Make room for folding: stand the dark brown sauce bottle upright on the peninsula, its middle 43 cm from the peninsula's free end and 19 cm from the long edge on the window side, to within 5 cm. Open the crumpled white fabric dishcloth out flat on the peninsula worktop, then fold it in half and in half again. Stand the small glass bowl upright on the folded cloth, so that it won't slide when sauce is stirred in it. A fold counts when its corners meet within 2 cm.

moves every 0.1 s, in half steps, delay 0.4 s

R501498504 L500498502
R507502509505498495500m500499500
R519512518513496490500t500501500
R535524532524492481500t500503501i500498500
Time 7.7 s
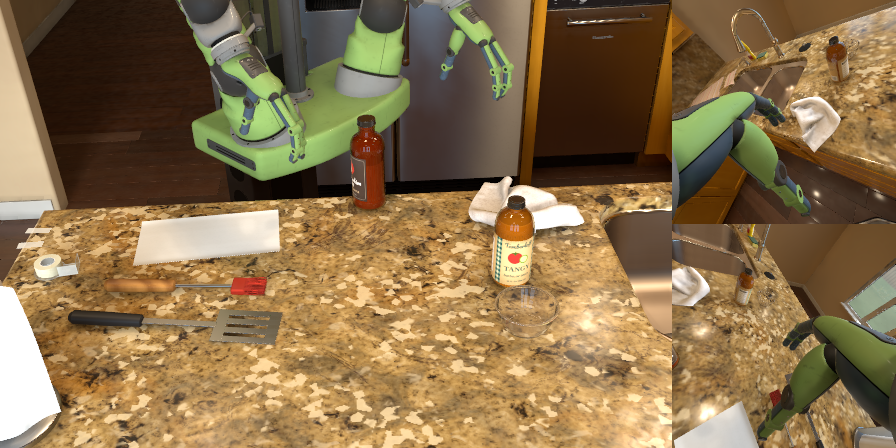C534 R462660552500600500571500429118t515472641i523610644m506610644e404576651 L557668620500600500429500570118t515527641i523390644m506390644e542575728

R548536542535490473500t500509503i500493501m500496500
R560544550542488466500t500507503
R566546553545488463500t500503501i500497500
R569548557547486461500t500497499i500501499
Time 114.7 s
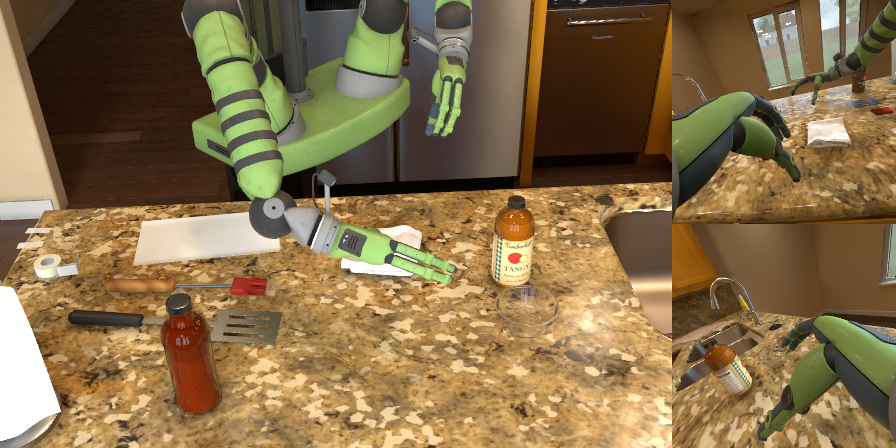C534 R525695508572559536555481419118t515472641i524610643m506610644e440613580 L538683602472586458479538590049t515491646i523427644m506427643e552581718

R564496437518508499500
R555496448516506500500
R543496460512506498500
R525496478506504499500
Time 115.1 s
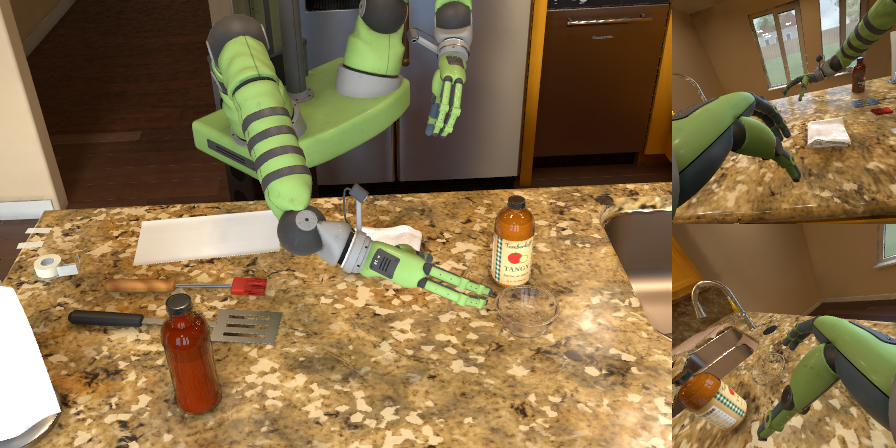C534 R537694496574554540552491415118t515472641i524610643m506610644e450624574 L538683602472586458479538590049t515491646i523427644m506427643e552581718

hold
hold
hold
R507508509
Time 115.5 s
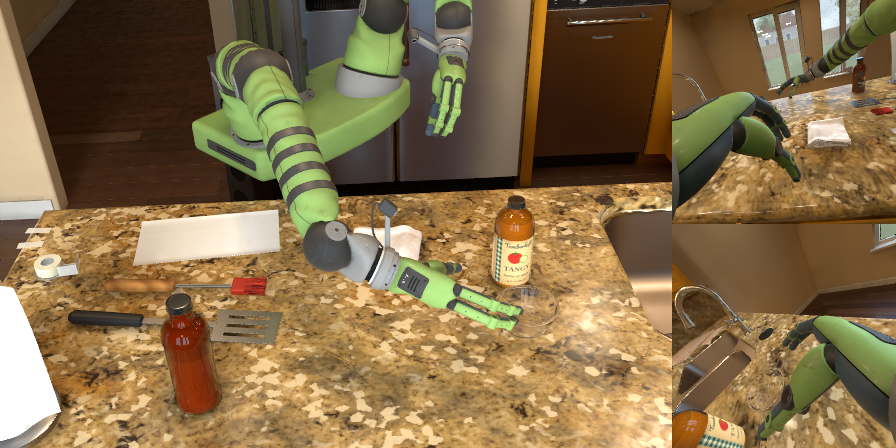C534 R546694486575550543549500413118t515472641i524610643m506610644e459638570 L538683602472586458479538590049t515491646i523427644m506427643e552581718

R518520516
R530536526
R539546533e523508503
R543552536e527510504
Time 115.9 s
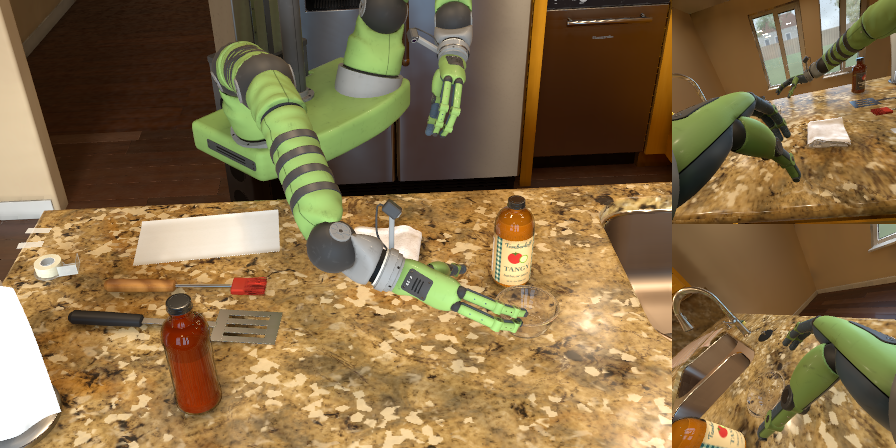C534 R547694486576550542549500413118t515472641i524610643m506610644e460640570 L538683602472586458479538590049t515491646i523427644m506427643e552581718

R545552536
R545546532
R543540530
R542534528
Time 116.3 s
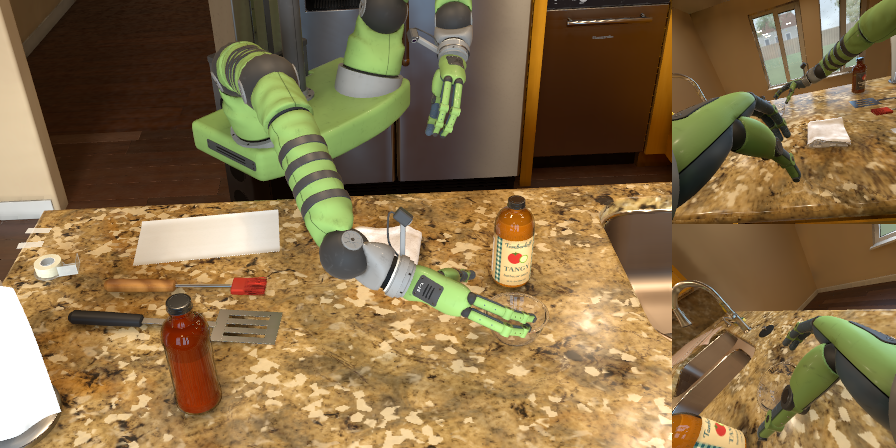C534 R552700490576550542549500413118t515472641i524610643m506610644e462640570 L538683602472586458479537590049t515491646i523427644m506427643e552581718

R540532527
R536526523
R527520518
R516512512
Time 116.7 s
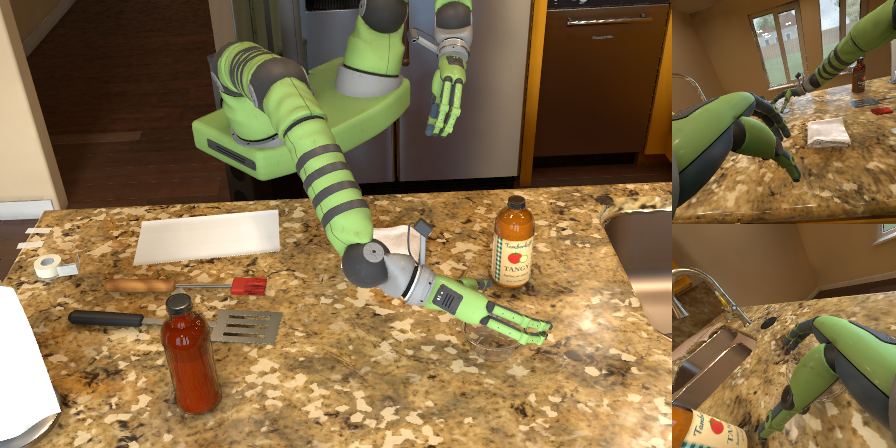C534 R560709495576550542549500413118t515472641i524610643m506610644e466642571 L538683602472586458479537590049t515491646i523427644m506427643e552581718

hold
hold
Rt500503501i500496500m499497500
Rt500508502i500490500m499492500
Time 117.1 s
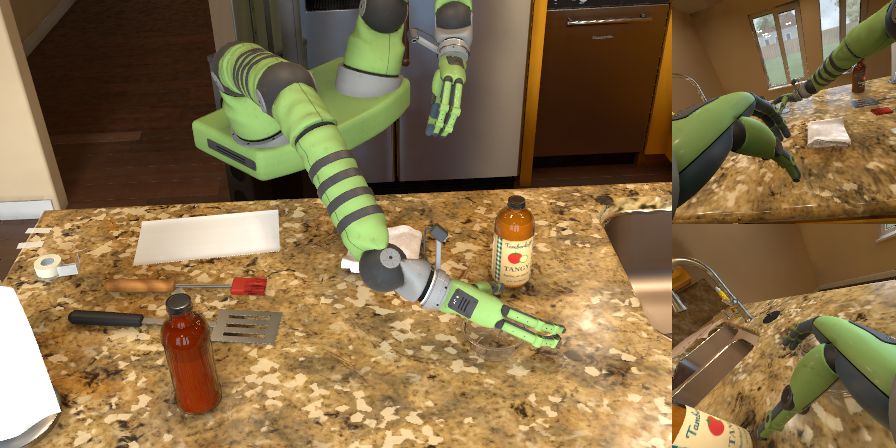C534 R566714498576550542549500413118t515472641i524610643m506610644e469645571 L538683602472586458479537590049t515491646i523427644m506427643e552581718

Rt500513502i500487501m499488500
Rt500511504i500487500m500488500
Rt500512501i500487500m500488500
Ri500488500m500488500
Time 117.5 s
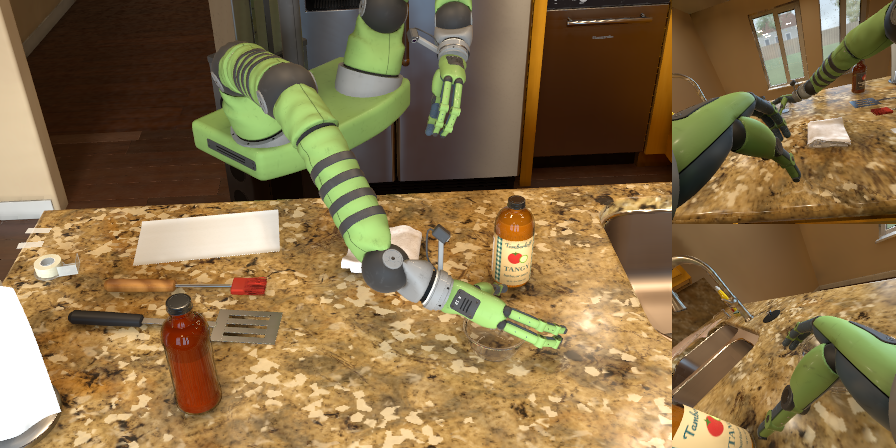C534 R566714498576550542549500413116t515476642i523606643m506607644e469645571 L538683602472586458479538590049t515491646i523427644m506427643e552581718

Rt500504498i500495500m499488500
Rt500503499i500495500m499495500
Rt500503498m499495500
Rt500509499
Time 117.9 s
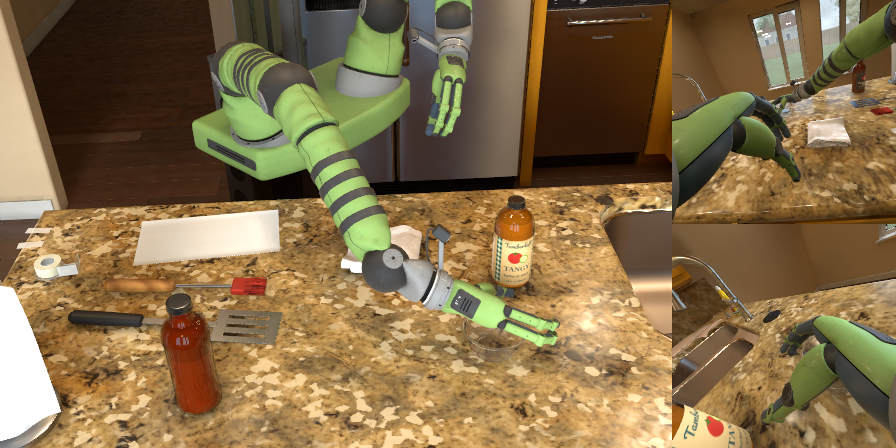C534 R566714498575551542549499413088t515490645i523590644m507594644e470645571 L538683602472586458479537590049t515491646i523427644m506427643e552581718

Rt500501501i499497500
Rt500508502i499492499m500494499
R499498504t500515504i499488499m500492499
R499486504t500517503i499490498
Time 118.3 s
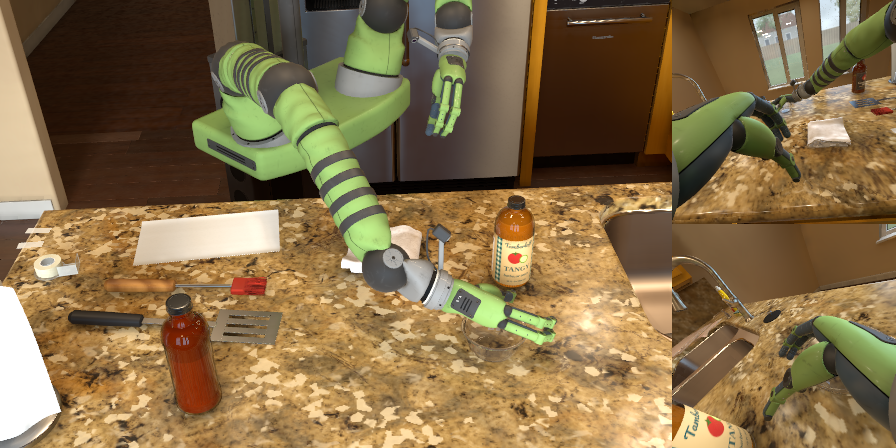C534 R566714498575551542549499413078t515493644i523584644m506586644e470645571 L538683602472586458479537590049t515491646i523427644m506427643e552581718

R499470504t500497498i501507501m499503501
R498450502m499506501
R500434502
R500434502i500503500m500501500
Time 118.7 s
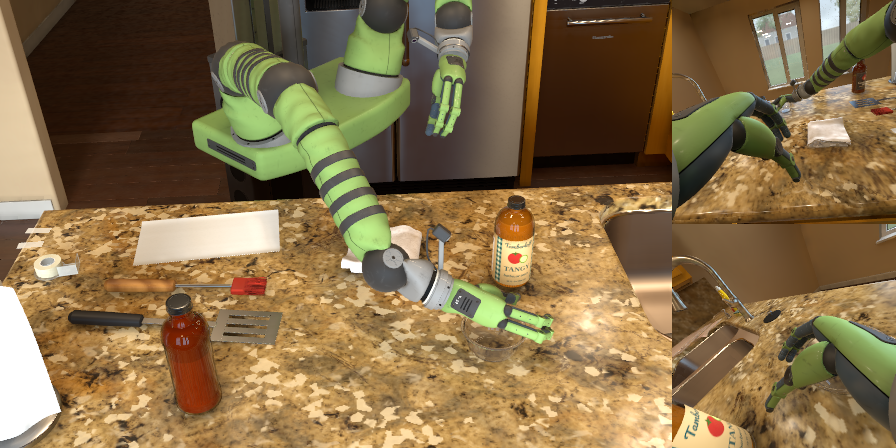C534 R566714498575551542549499413057t515505647i522574643m507579643e470645571 L538683602472586458479537590049t515491646i523427644m506427643e552581718

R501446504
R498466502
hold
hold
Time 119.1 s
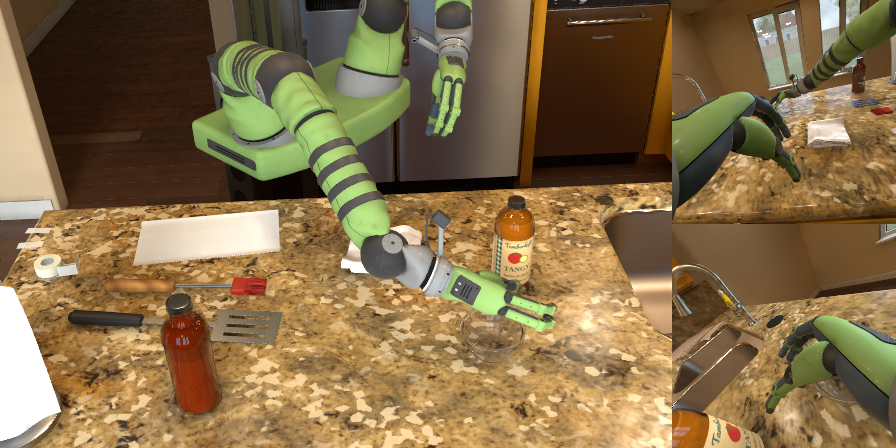C534 R566704498576550542549500413069t515500645i523583644m506584644e469639573 L538683602472586458479537590049t515491646i523427644m506427643e552581718

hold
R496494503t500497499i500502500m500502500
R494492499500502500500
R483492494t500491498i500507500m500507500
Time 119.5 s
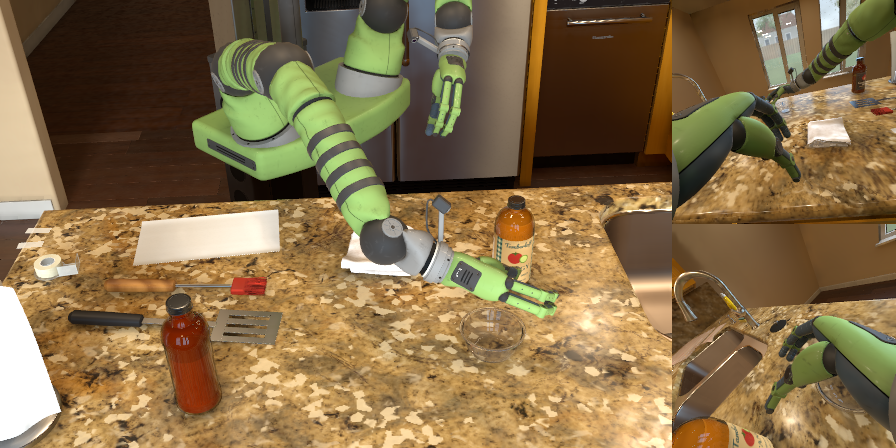C534 R566701498576550542549500413069t515499645i523583644m506584644e468637573 L538683602472586458479537590049t515491646i523427644m506427643e552581718

R474492487500504500500t500488500i500512500m500512500
R465494483500506500500t500483499i500516500m500516500
R461494479500508500500t500484498i500517500m500517500
R457496478500508500500t500485496i500514500m500514500
R454496476500508500500
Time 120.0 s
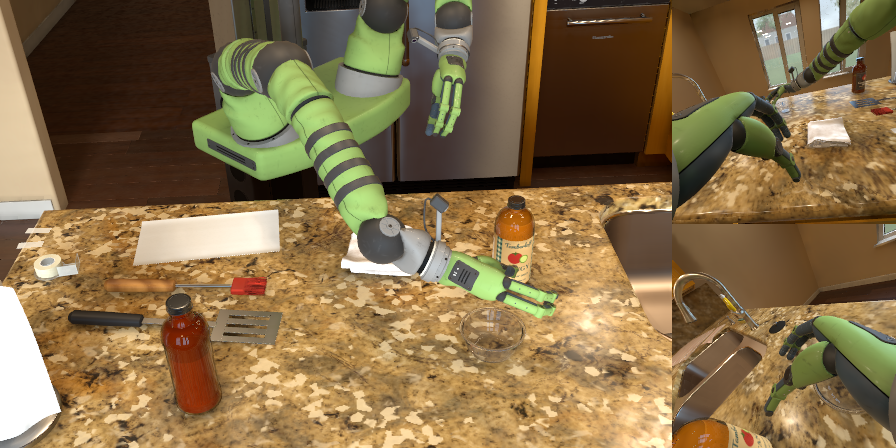C534 R565700497576550541548500412079t515494644i523588644m506588644e468636573 L538683602472586458479537590049t515491646i523427644m506427643e552581718

R454496476500508500500e485498496
R454496476500508500500e486498498
R456496476500508500500
R456496476500508500500
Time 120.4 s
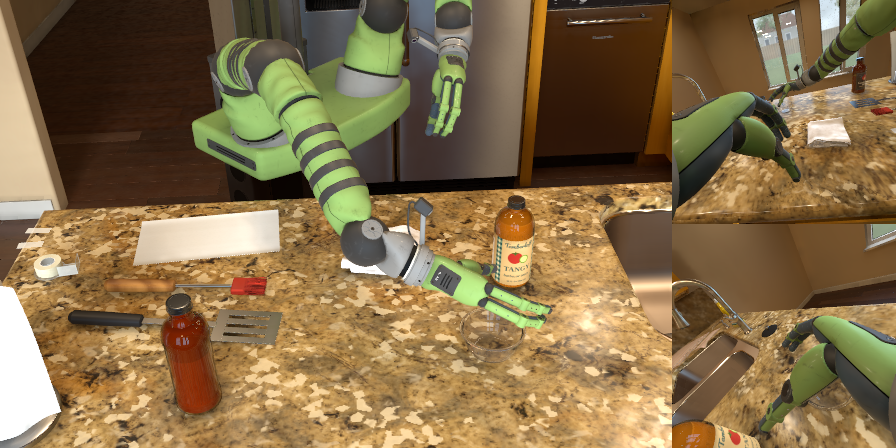C534 R558699493578550538544500410118t515475642i523609644m506609644e464635573 L538683602472586458479537590049t515491646i523427644m506427643e552581718

R456496476500508500500
R454496476498508500500
R454496476498510500500
R456494476500510500500
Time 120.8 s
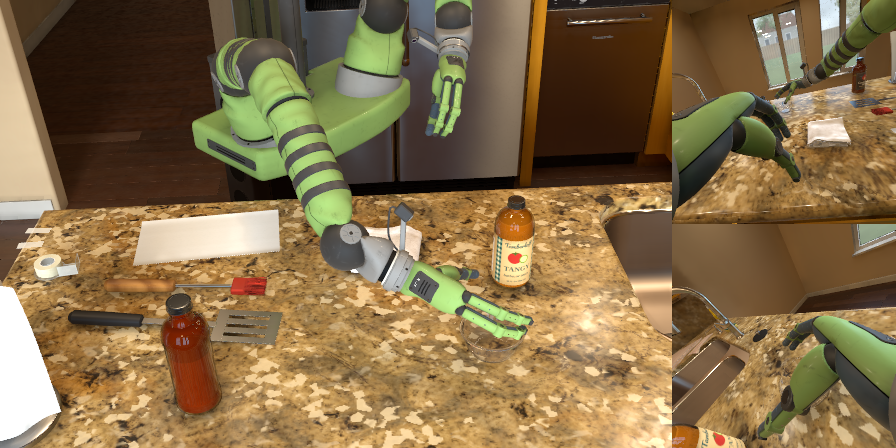C534 R550699488579550534539500408118t515472641i523610644m506610644e461634572 L538683602472586458479537590049t515491646i523427644m506427643e552581718

R457494478500508500500
R458496478500506500500
R465496483500506500500
R472498486500506500500
